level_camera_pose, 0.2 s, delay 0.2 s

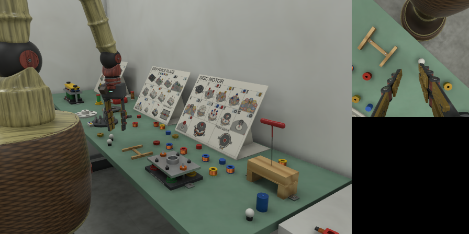R -253 359 1126, 2 100 0, -97 2 23, 42. Base. Camera 449, 0 28 96, 100 1 0
R437590532502600500403502523042 B500500500

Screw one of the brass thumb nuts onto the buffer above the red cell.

R419595550500600501400500496042
